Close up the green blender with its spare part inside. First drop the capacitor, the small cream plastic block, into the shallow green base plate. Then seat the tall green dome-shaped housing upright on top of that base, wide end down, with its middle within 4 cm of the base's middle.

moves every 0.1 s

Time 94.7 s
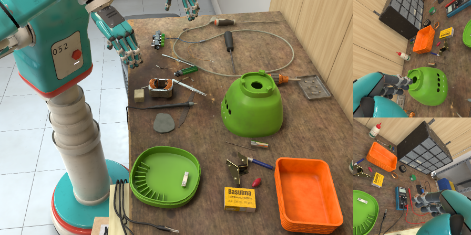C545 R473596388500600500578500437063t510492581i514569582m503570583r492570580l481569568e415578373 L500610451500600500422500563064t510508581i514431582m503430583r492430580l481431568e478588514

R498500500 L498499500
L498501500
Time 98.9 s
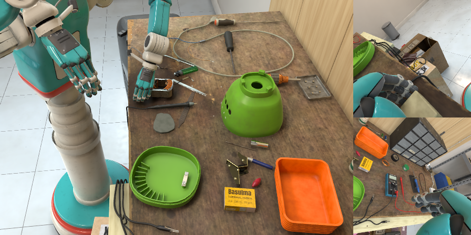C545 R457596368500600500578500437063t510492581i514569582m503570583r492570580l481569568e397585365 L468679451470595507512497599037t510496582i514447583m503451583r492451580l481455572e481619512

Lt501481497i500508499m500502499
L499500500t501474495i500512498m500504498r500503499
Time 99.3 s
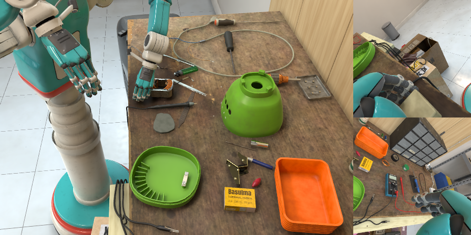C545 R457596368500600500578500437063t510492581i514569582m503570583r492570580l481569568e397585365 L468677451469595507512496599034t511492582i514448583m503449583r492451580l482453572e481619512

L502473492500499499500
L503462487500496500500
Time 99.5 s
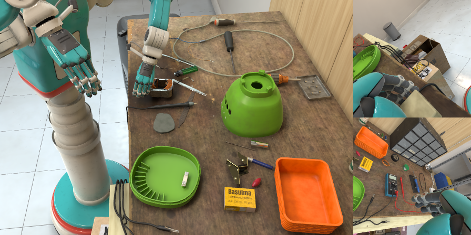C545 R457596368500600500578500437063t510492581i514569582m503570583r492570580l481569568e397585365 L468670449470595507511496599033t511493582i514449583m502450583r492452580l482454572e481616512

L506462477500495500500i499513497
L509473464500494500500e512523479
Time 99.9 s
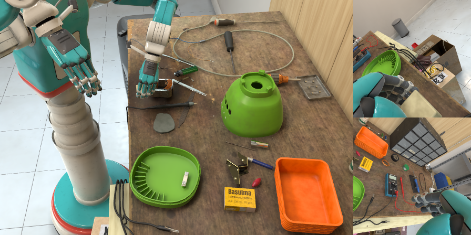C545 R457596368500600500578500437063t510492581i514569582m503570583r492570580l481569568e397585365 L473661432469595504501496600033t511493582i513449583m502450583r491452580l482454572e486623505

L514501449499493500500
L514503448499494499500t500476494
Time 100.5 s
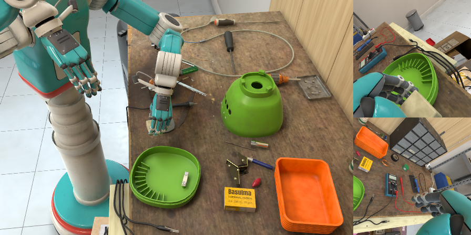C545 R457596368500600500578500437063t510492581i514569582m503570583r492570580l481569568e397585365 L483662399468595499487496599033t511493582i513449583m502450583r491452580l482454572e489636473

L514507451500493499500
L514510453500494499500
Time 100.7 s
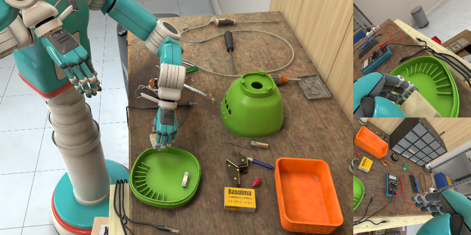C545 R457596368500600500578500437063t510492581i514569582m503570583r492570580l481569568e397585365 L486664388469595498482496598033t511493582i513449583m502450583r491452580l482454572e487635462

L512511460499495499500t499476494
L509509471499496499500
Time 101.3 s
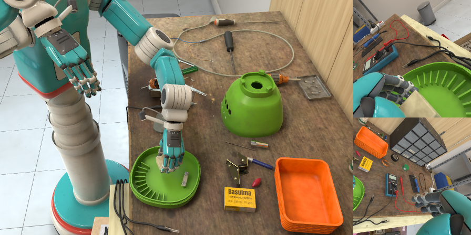C545 R457596368500600500578500437063t510492581i514569582m503570583r492570580l481569568e397584365 L489667376470595496477497597033t509493582i513449583m502450583r491452580l482454572e482632447

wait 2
L499499503
hold
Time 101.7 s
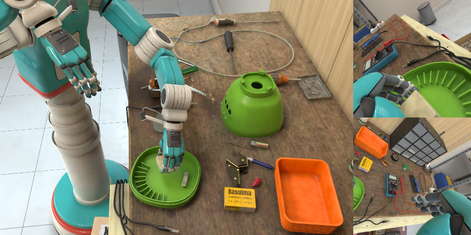C545 R457596368500600500578500437063t510492581i514569582m503570583r492570580l481569568e397585365 L489667377470595496477497597033t509493582i513449583m502450583r491452580l482454572e482632447

hold
hold
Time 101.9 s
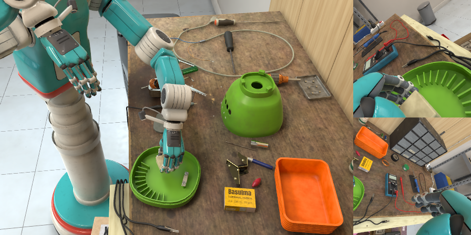C545 R457596368500600500578500437063t510492581i514569582m503570583r492570580l481569568e397585365 L489667377470595496477497597033t509493582i513449583m502450583r491452580l482454572e482633448

L499507502
L499515502
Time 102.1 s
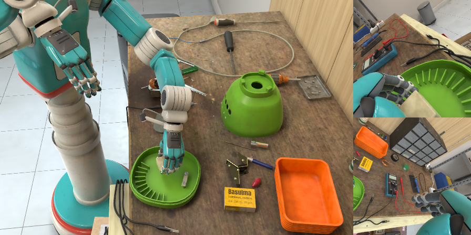C545 R457596368500600500578500437063t510492581i514569582m503570583r492570580l481569568e397585365 L489670377470595496477497597033t509493582i513449583m502450583r491452580l482454572e482633447

L498519502
L498518502
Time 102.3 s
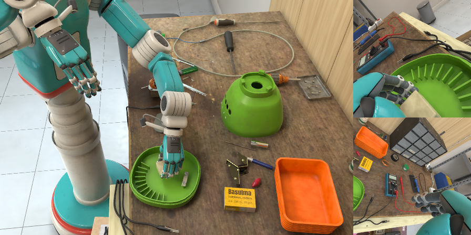C545 R457596368500600500578500437063t510492581i514569582m503570583r492570580l481569568e397585365 L489674377470595496477497597033t509493582i513449583m502450583r491452580l482454572e481634447

L499514502
L499509502t501482496i500509498m501506498r500502500
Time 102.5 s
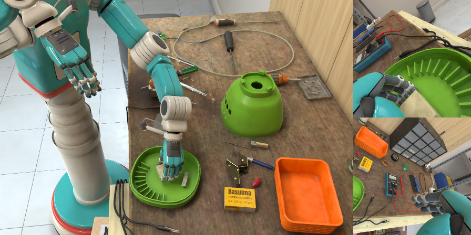C545 R457596368500600500578500437063t510492581i514569582m503570583r492570580l481569568e397585365 L489677377470595496477497597033t509493582i513449583m502450583r491452580l482454572e479635446

L499504503t500494500i500503500m500502500r500501500
Lt500501500i500499500m500499500r500499500l500499500
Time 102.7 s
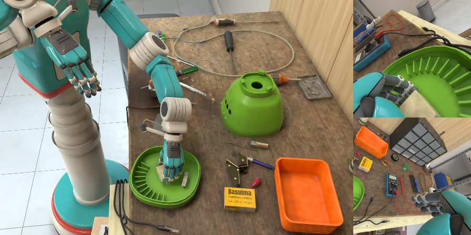C545 R457596368500600500578500437063t510492581i514569582m503570583r492570580l481569568e397585365 L489678377470595496477497597035t509494582i513449583m503450583r491451580l482454572e479635446

Lt500503500i500497500m500497500r500497500l500496500
Lt500504500i500495500m500495500r500495500l500494500
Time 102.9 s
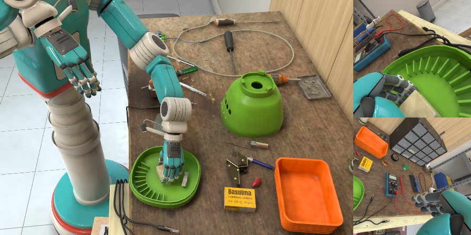C545 R457596368500600500578500437063t510492581i514569582m503570583r492570580l481569568e397585365 L489678377470595496477497597038t509496582i513447583m502448583r491450580l482452572e479635446

Lt500514499i500484500m500483500r500485500l499481497
Lt501512499i500487500m500486500l500483497
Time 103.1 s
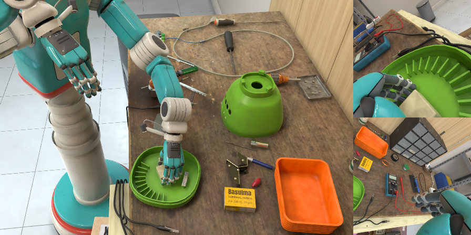C545 R457596368500600500578500437063t510492581i514569582m503570583r492570580l481569568e397585365 L489678377470595496477497597056t509503582i513437584m502439584r491441581l481441572e479635446

Lt501506499m500490499r500489500
Lt500499500r500495499
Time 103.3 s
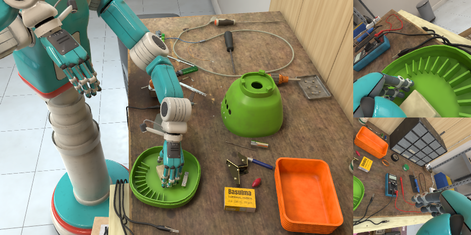C545 R457596368500600500578500437063t510492581i514569582m503570583r492570580l481569568e397585365 L489678377470595496477497597062t510506581i513435583m502434583r491435581l482434569e479635446

hold
L499499502
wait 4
L499498502
hold
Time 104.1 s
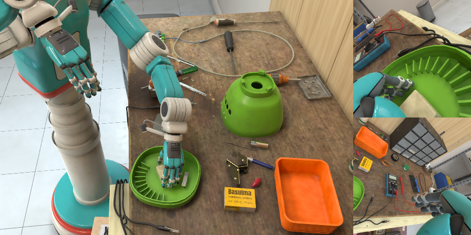C545 R457596368500600500578500437063t510492581i514569582m503570583r492570580l481569568e397585365 L489678377470595496477497597061t510505582i513435583m502433583r491433580l482434569e479635446

hold
hold
L499488503
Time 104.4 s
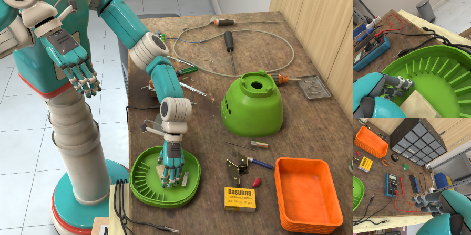C545 R457596368500600500578500437063t510492581i514569582m503570583r492570580l481569568e397585365 L489678377470595496477497597061t510505582i513435583m502433583r491433580l482434569e479635446

L501476504500499500500
L506464507500497499500
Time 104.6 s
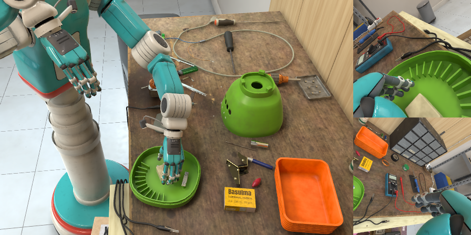C545 R457596368500600500578500437063t510492581i514569582m503570583r492570580l481569568e397585365 L489673377470595496477497597061t510505582i513435583m502433583r491433580l482434569e481634447

L510456510500493497500t500498500i501500499m500502500r501501500l500501500
L518456517500489495500e519485517
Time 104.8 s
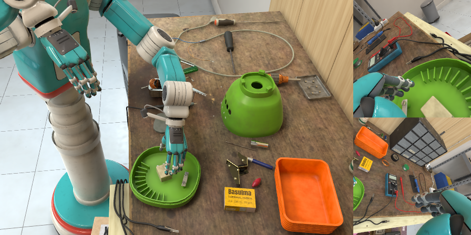C545 R457596368500600500578500437063t510492581i514569582m503570583r492570580l481569568e397585365 L492664379472596495472497596060t510505582i513436584m502433583r491434580l482434569e484632450

L526461523500485494500t500497500i500501499m500503500r500503500l500502501e519484520
L533469527500484493500t500493501
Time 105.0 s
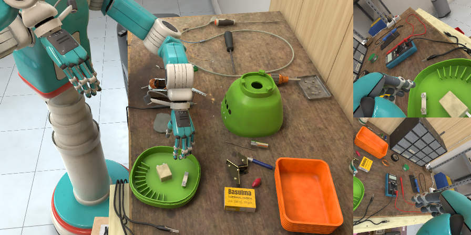C545 R457596368500600500578500437063t510492581i514569582m503570583r492570580l481569568e397584365 L497656383477597492462499592057t510503582i514438584m502435583r492435580l482435569e489629455

L537476530500483493500t500496500i500498498m500504500r500504500l500503502
L539480531501483493500t500498500i500498498
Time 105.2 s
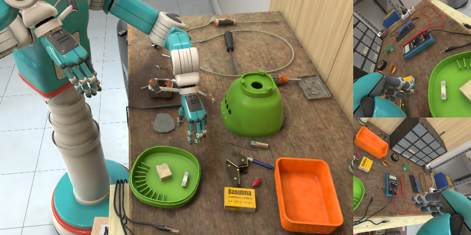C545 R457596368500600500578500437063t510492581i514569582m503570583r492570580l481569568e397584365 L506651389483598489451501587051t510499582i513439584m502437583r492437580l482436570e491627460

L540481532501484493500t500498500m500504500r500504500l500503501
L540482532500484493500m500503500l500502501
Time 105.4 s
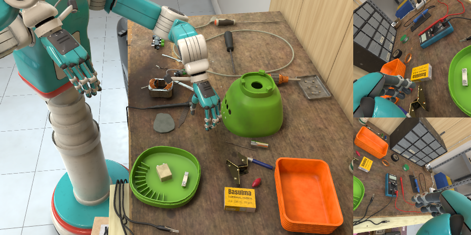C545 R457596368500600500578500437063t510492581i514569582m503570583r492570580l481569568e397584365 L515647395489599488441503580050t510499582i514438583m502439583r492439580l482438571e493625465

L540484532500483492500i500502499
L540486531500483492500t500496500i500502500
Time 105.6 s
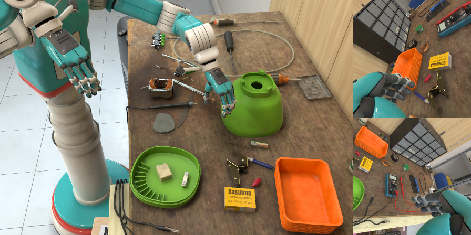C545 R457596368500600500578500437063t510492581i514569582m503570583r492570580l481569568e397584365 L524643402496599487431507572048t510497582i514438582m502441583r492440580l482439571e495623469

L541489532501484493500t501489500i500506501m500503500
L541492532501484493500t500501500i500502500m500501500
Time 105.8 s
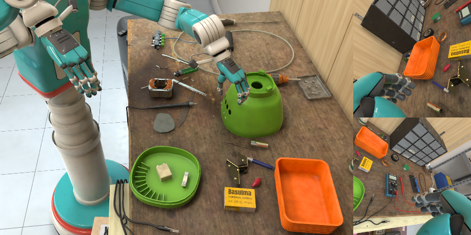C545 R457596368500600500578500437063t510492581i514569582m503570583r492570580l481569568e397584365 L533641408503599488424510564043t510494582i514440583m502442583r492441580l482439571e495621472

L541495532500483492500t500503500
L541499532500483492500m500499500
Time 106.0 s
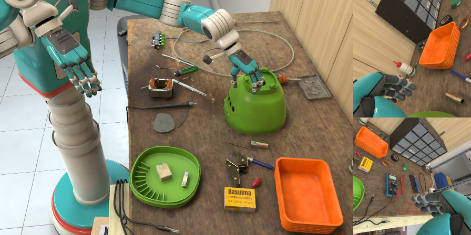C545 R457596368500600500578500437063t510492581i514569582m503570583r492570580l481569568e397584365 L542640415510599489417514554043t510495582i514442583m502442583r492441580l482440572e496620474

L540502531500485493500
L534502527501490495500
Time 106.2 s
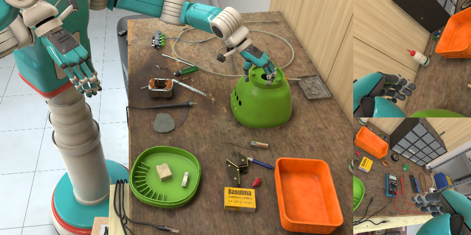C545 R457596368500600500578500437063t510492581i514569582m503570583r492570580l481569568e397584365 L551640422516598490412519544045t510496582i514441582m502442583r492441580l482440572e496620474

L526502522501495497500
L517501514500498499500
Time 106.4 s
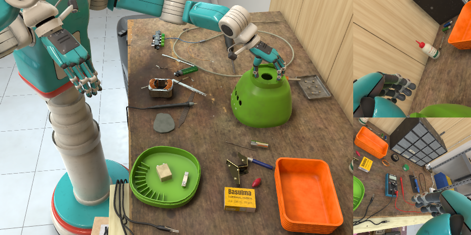C545 R457596368500600500578500437063t510492581i514569582m503570583r492570580l481569568e397584365 L558641427518598492411520540045t510497582i514441582m502442583r492441580l482440572e496619474

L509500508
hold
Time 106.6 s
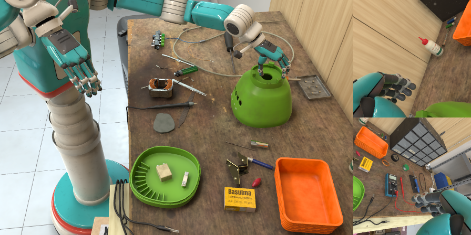C545 R457596368500600500578500437063t510492581i514569582m503570583r492570580l481569568e397584365 L560641428518598492411520540045t510497582i514441582m502442583r492441580l482440572e496618473

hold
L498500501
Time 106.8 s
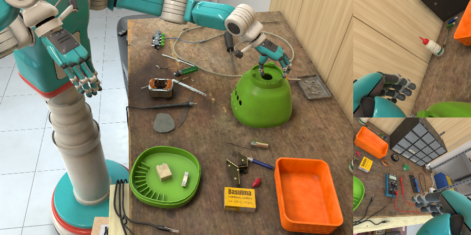C545 R457596368500600500578500437063t510492581i514569582m503570583r492570580l481569568e397584365 L560641428519598492411520540045t510497582i514441582m502442583r492441580l482440572e496618473

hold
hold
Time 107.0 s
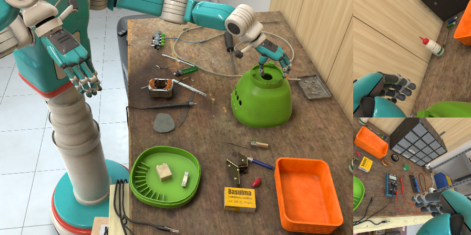C545 R457596368500600500578500437063t510492581i514569582m503570583r492570580l481569568e397584365 L561641428519598492411520540045t510497582i514441582m502442583r492441580l482440572e496618473

L502499507500494500500
L507499513500488500500
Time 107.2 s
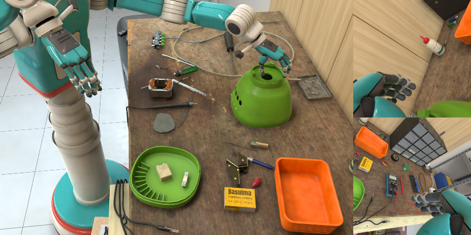C545 R457596368500600500578500437063t510492581i514569582m503570583r492570580l481569568e397584365 L561641429519598492409520537045t510497582i514441582m502442583r492441580l482440572e496618473

L510500517500484499500
L511501519500483499500
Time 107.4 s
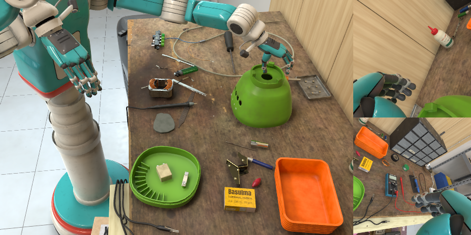C545 R457596368500600500578500437063t510492581i514569582m503570583r492570580l481569568e397584365 L564642433520598494406520526045t510497582i514441582m502442583r492441580l482440572e497617472

L512506519500488500500
L511512518500494500500
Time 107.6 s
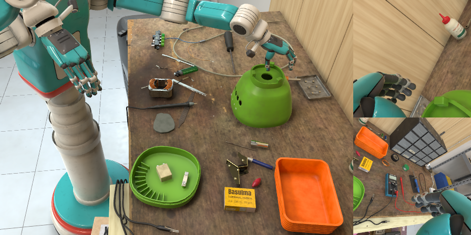C545 R457596368500600500578500437063t510492581i514569582m503570583r492570580l481569568e397584365 L567643437520598496404520517045t510497582i514441582m502442583r492441580l482440572e497616470

L506517512
L500520505
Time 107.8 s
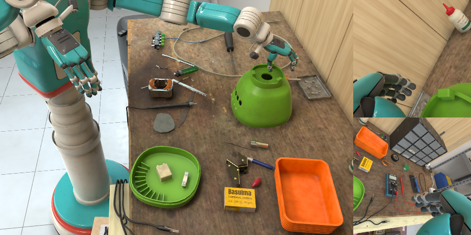C545 R457596368500600500578500437063t510492581i514569582m503570583r492570580l481569568e397584365 L569647439520598497403520515045t510497582i514441582m502442583r492441580l482440572e496617469

L497519502
L496515501
